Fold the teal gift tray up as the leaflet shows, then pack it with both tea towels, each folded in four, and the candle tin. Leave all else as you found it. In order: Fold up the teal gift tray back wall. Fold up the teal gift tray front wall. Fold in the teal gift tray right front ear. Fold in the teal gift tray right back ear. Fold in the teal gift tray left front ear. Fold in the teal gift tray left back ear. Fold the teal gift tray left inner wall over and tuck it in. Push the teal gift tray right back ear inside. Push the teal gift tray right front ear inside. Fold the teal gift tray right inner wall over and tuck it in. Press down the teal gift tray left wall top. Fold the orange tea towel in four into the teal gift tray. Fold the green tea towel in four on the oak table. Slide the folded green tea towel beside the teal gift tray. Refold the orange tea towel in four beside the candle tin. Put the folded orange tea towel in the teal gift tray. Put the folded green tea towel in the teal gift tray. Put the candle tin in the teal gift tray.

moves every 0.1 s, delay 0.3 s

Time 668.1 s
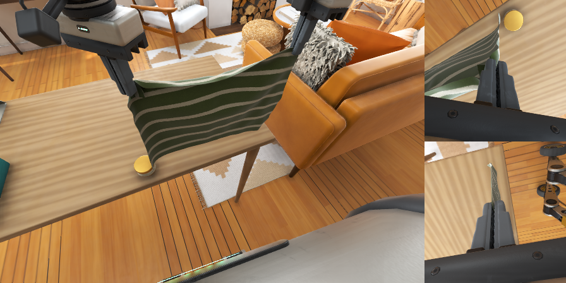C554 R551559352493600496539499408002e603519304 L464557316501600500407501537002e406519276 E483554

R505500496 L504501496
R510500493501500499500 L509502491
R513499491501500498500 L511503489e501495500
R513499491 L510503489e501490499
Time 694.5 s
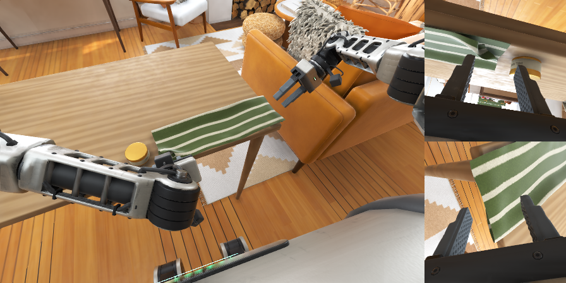C554 R559608364435571472435429472061e589546312 L475604303472571565408500461050e419553279 E483554

R496504499499500502503
R496504499
R496504499500500502496
R496504499
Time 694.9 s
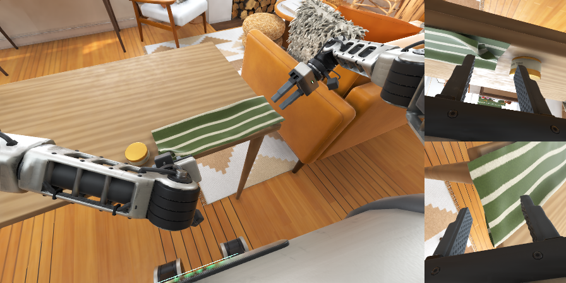C554 R557610364433569471437427473061e588548312 L475604303472571565408500461050e419553279 E483554

R496504498
R496504498
R497504499
R497504499
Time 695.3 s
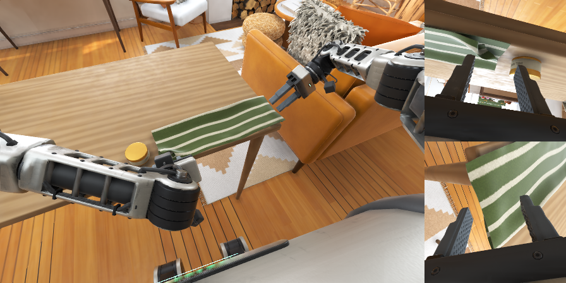C554 R555612363431567471439426473060e587550312 L475604303472571565408500461050e419553279 E483554

R496504498
R497504498
R497504499
R496505499
